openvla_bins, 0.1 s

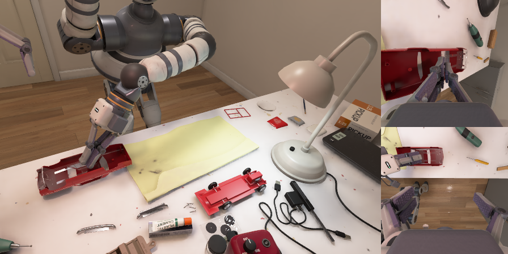R -372 -93 402, -12 77 63, -84 26 -48, 120. L -254 77 537, -52 85 4, -56 -30 -77, 0. Camera 480, 12 -77 -63

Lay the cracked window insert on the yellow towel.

128 128 128 128 128 128 255 128 126 126 128 128 128 1
